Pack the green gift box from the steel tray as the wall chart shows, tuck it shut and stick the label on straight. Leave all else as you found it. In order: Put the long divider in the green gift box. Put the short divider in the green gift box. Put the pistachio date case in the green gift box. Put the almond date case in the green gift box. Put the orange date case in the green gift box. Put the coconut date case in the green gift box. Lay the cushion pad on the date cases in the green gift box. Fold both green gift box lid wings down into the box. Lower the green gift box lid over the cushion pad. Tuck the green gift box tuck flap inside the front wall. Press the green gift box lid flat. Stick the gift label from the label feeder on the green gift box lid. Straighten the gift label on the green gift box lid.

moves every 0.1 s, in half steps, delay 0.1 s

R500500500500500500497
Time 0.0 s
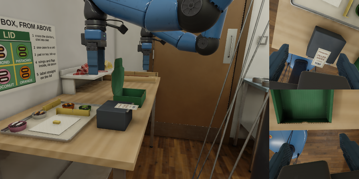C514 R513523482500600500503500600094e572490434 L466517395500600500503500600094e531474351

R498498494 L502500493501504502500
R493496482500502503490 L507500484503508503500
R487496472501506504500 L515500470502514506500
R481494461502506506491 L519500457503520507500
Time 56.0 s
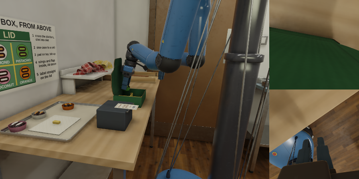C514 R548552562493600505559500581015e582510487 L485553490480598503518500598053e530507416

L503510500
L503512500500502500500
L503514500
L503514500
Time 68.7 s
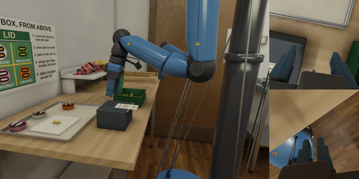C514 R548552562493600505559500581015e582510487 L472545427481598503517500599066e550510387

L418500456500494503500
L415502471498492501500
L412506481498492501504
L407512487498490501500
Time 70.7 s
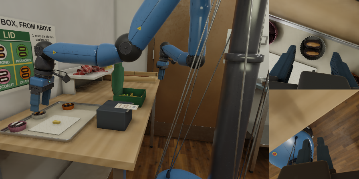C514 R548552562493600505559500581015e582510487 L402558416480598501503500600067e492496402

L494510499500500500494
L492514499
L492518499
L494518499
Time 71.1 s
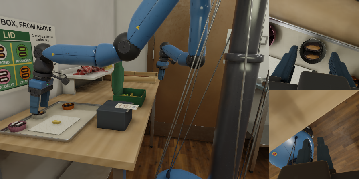C514 R548552562493600505559500581015e582510487 L400561416480598501503500600061e491495402

L497516500
L497516500
L497514500
hold
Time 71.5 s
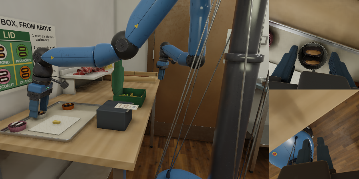C514 R548552562493600505559500581015e582510487 L399565416480598501503500600061e489494402

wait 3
L500500500500500500497
L500500500500500500508
hold
hold
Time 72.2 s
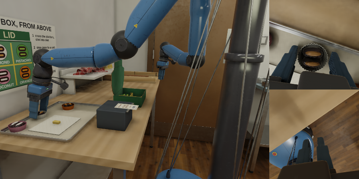C514 R548552562493600505559500581015e582510487 L399565416480598501503500600061e489493402

L500500500500500500497
hold
L500498500
L500498500500500500508
hold
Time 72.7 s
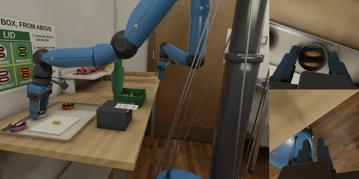C514 R548552562493600505559500581015e582510487 L399565416480598501503500600059e489493402

L500500500500500500497
hold
hold
hold
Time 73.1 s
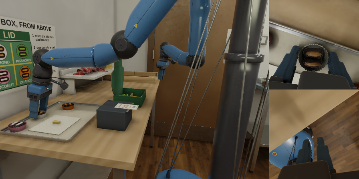C514 R548552562493600505559500581015e582510487 L399565416480598500503500600057e489493402

hold
L502498499500500500497
hold
L500500500
hold
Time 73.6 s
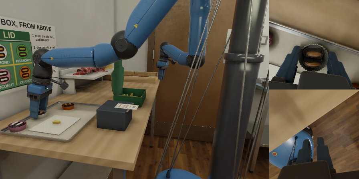C514 R548552562493600505559500581015e582510487 L399565415480598500503500600053e489493402

hold
L501486502
L503472500
L504464499
L506462498
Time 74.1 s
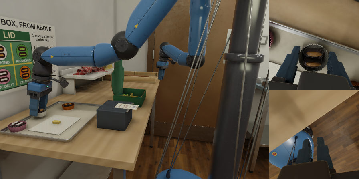C514 R548552562493600505559500581015e582510487 L399562416480598500503500600053e489494402

L509462498
L514464499
L534468501
L557472503
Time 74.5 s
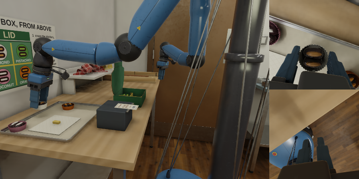C514 R548552562493600505559500581015e582510487 L401554415479598501503500600053e492496401

L578474504
L592478506
L592482506
L586484505500502500500
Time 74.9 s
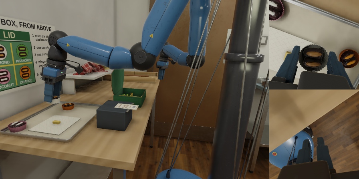C514 R548552562493600505559500581015e582510487 L417548416479598501503500600053e507503400

L583486505500504500500
L583488508499506498500
L583490508499508498500
L582492509502510499500
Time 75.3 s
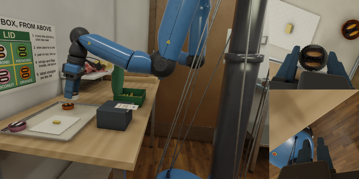C514 R548552562493600505559500581015e582510487 L436545418479598501505500600053e523508398

L580494510502510499500
L580496513499508498500
L579498518499508498500
L578500524500508500500
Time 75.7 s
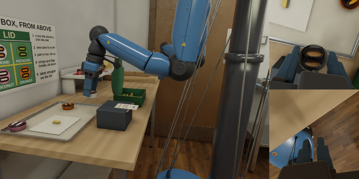C514 R548552562493600505559500581015e582510487 L454543420479598502512500599053e538510394

L578500533500506500500
L575500542502506499500
L566502550
L552504555500502500500
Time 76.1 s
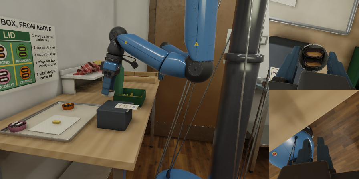C514 R548552562493600505559500581015e582510487 L471543427479598503518500598053e550510388

L540508563497502500500
L531512570496502498500
L522512578494500499500
L514514578493500501500
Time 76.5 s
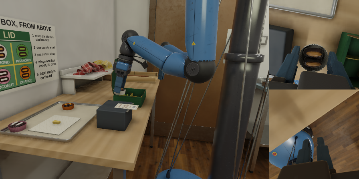C514 R548552562493600505559500581015e582510487 L481544441479598502519502598053e548510386

L509514578493500503500
L505512573491500505500
L502512563491502505500
L500516554494502505500
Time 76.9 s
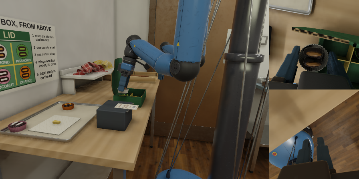C514 R548552562493600505559500581015e582510487 L483548458477597495518510598053e539510396

L497518544495500504500
L492518535497500503500
L490516526498500501500
L491514518
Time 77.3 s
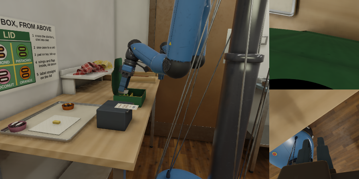C514 R548552562493600505559500581015e582510487 L483552468474596490518515597053e535509404

L495506509
hold
hold
hold
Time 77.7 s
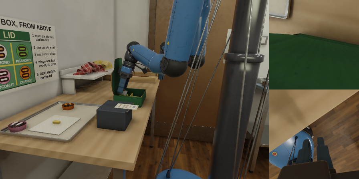C514 R548552562493600505559500581015e582510487 L481553470473596490519515597053e534509407

L499504498
L499510498
L499512498
L500510497
L502510499
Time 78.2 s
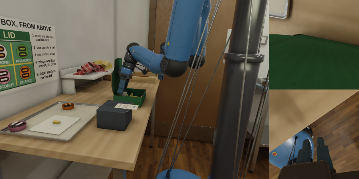C514 R548552562493600505559500581015e582510487 L481555470473596490519515597053e534509406

L500510500
L500508500
L500506500
L500508500
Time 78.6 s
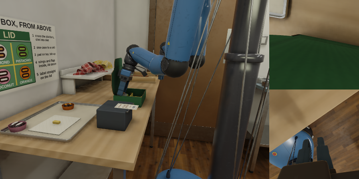C514 R548552562493600505559500581015e582510487 L481557470473596490519515597053e534509406

L500508500
L500508500
L500508500
L500506500
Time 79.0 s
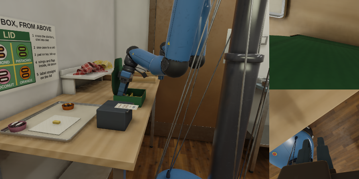C514 R548552562493600505559500581015e582510487 L481559470473596490519515597053e534509406

L500506500
L500508500
L500508500
L500508500
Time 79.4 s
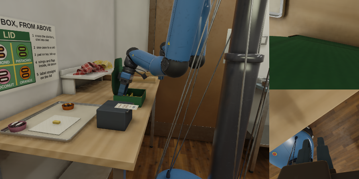C514 R548552562493600505559500581015e582510487 L481561470473596490519515597053e534509406

L500508500
L502508499
L502508499
L500506500
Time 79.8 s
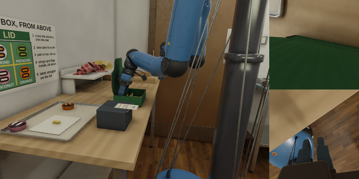C514 R548552562493600505559500581015e582510487 L481563470473596490519515597053e534509405

hold
L500500500
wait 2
L500500503500500500504
hold
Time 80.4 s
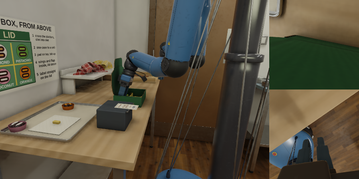C514 R548552562493600505559500581015e582510487 L481564470473596490519515597053e534509405

hold
hold
hold
hold
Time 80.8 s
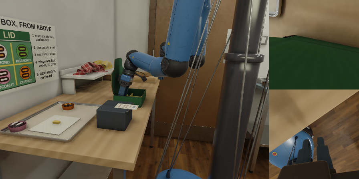C514 R548552562493600505559500581015e582510487 L481564470474596490519515597057e534509406

hold
L501484502
L501468502
L503456500
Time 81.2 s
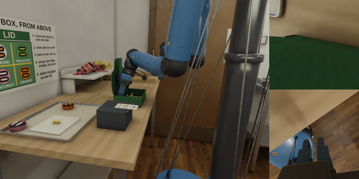C514 R548552562493600505559500581015e582510487 L481562471473596490519515597057e534509406

L507452497
L510458490502500499500
L513468482505500496500
L516480475509500492500
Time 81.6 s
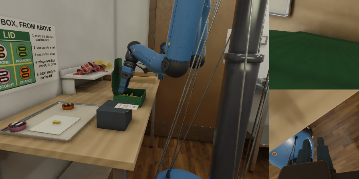C514 R548552562493600505559500581015e582510487 L483552469474596491519514597057e534509405

L513490472511500491500
L506496482
L503498495502498499500
hold
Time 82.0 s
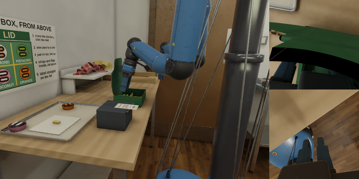C514 R548552562493600505559500581015e582510487 L485550465478598497519507598057e537510399

L500500500500500500500
L499500498
L499496486502500499500
L499492470504500499505
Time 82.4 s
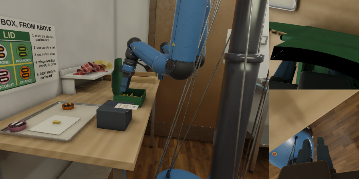C514 R548552563493600505559500581015e582510487 L485550464479598497519507598057e537510399

L498490456504500499500
L493486447504500499503
L490484436506500501500
L488484428506500501500
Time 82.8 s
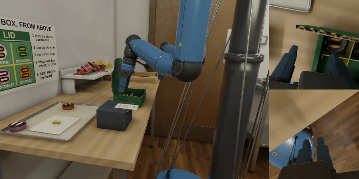C514 R548552562493600505559500581015e582510487 L484547454479598501519503598062e541510392

L484488426504500499500
L477492426502498499504
L460496425500494500500
L444498424498490501505
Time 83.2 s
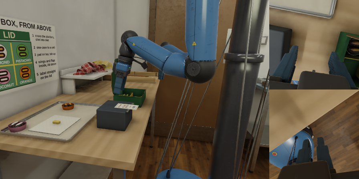C514 R548552562493600505559500581015e582510487 L479545437480598504518500598060e549510385

L429500431498484501500
L418500440498480501500
L416500457498480501500
L419502476499478498500
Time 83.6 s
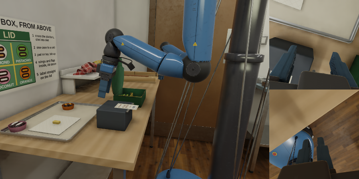C514 R548552562493600505559500581015e582510487 L464545423480598502506499600065e547510390

L423504497499474498500
L429506517499472498500
L433508531499470498500
L435512540500468497500
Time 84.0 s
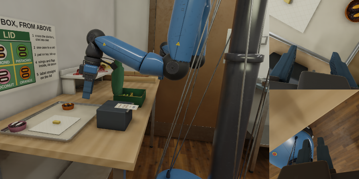C514 R548552562493600505559500581015e582510487 L447546423482598497486500599065e532510396

L436516544502468499500
L437518546500470500500
L438520545500474500500
L443522541502478499500
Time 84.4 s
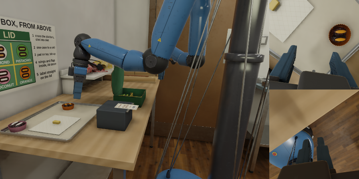C514 R548552562493600505559500581015e582510487 L433550433484598493463501593065e516506404

L452524539500482500500
L462524536501488502500
L471520528501492502500
L479514519501494502500
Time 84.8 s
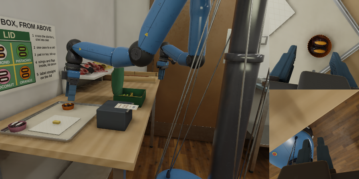C514 R548552562493600505559500581015e582510487 L422556441486599492452500588065e504500411

L490508510
hold
L502498499500500500500
hold
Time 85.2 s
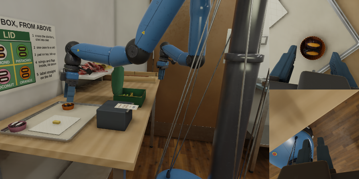C514 R548552562493600505559500581015e582510487 L420557443485599491450500586065e501499413

L500500500500500500503
L499506498
L499512498500500500497
L497518497
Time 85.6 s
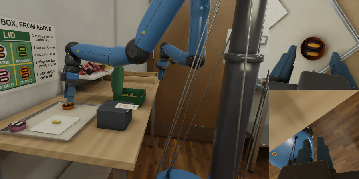C514 R548552562493600505559500581015e582510487 L420558443485599491450500586065e501499413

L497522497
L497522497
L497520497
L499518498
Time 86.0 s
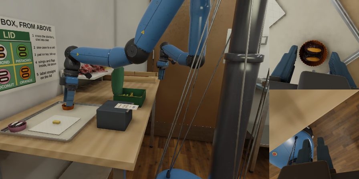C514 R548552562493600505559500581015e582510487 L420563442486599491450500586062e500498413

L499514498
L499506498
hold
hold
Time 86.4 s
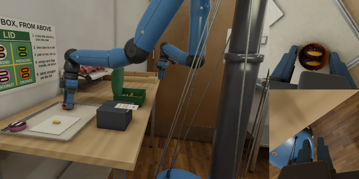C514 R548552562493600505559500581015e582510487 L419565442485599491450500586062e500498413

L500500500500500500497
L500500500500500500496
L500500500500500500508
L500498500500500500497
hold
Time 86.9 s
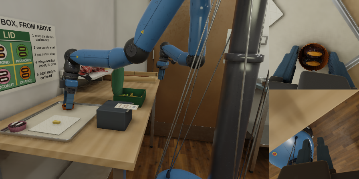C514 R548552562493600505559500581015e582510487 L419566442486599491450500586058e499498413

hold
hold
L500500500500500500497
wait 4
L501488502
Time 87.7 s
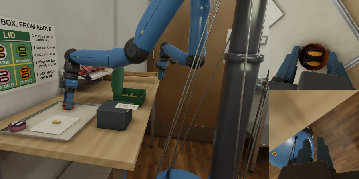C514 R548552562493600505559500581015e582510487 L419565442486599491450500586054e499498413

L501474502
L503466500
L504462499
L507460497
